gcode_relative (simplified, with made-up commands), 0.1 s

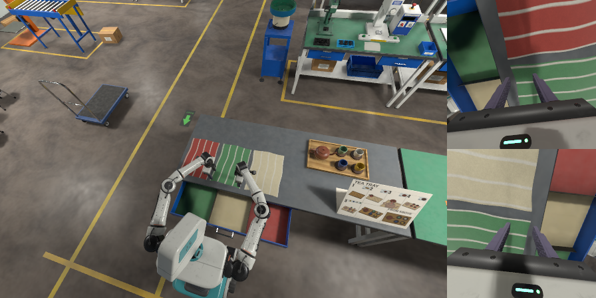R 601 -112 872, 0 5 -100, -100 5 0, 62. L 610 107 873, 0 -5 -100, 100 -5 0, 62. Base. Camera 57 -253 2284, 48 21 -85, 27 -96 -8

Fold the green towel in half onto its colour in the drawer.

M100 (base) 1.0 0.0 0.0
